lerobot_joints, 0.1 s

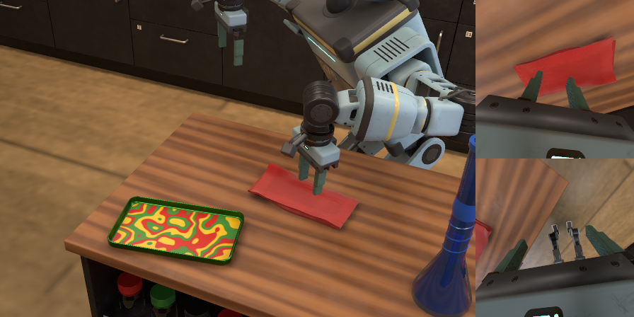R joints 152 7 -88 80 -61 100 -104, 459 20 205, 0 0 -100, 0 -100 0, 110. L joints 4 104 38 105 -71 95 32, 431 463 82, -1 -7 -100, 15 -99 6, 45. Torso joints 342. Camera 965 1403 891, -29 -76 -57, -94 35 1
{"right_j1.pos": 152.2, "right_j2.pos": 7.3, "right_j3.pos": -88.2, "right_j4.pos": 80.3, "right_j5.pos": -60.6, "right_j6.pos": 100.2, "right_j7.pos": -103.9, "right_grip.pos": 100, "left_j1.pos": 4.1, "left_j2.pos": 104.2, "left_j3.pos": 37.8, "left_j4.pos": 104.8, "left_j5.pos": -71.5, "left_j6.pos": 95.0, "left_j7.pos": 32.0, "left_grip.pos": 41, "t1.pos": 341.8}

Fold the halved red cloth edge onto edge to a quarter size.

{"right_j1.pos": 152.2, "right_j2.pos": 7.4, "right_j3.pos": -88.2, "right_j4.pos": 80.3, "right_j5.pos": -60.6, "right_j6.pos": 100.1, "right_j7.pos": -103.9, "right_grip.pos": 100, "left_j1.pos": -0.8, "left_j2.pos": 114.6, "left_j3.pos": 37.2, "left_j4.pos": 106.9, "left_j5.pos": -69.1, "left_j6.pos": 86.8, "left_j7.pos": 49.8, "left_grip.pos": 41, "t1.pos": 341.9}
